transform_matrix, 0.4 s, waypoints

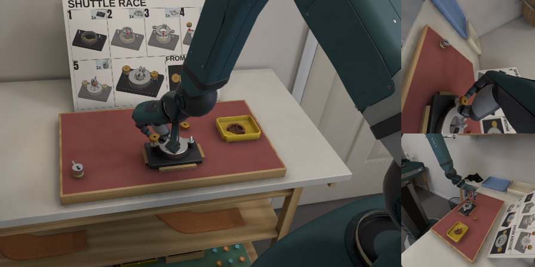R 613 42 86, 23 -31 -92, 86 51 5, 9, tips 15 30 124, 15 63 125, 7 45 63. Base. Camera -46 398 689, 63 -47 -62, -53 -84 9
matrix: -0.455 0.860 0.233 0.613 0.804 0.509 -0.307 0.042 -0.382 0.047 -0.923 0.086; gripper: 0.009; thumb: 0.015 0.030 0.124; index: 0.015 0.063 0.125; middle: 0.007 0.045 0.063
base: 0.000 0.000 0.000

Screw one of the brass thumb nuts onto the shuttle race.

matrix: -0.456 0.860 0.228 0.613 0.806 0.508 -0.304 0.042 -0.377 0.046 -0.925 0.082; gripper: 0.000; thumb: 0.016 0.041 0.121; index: 0.017 0.052 0.122
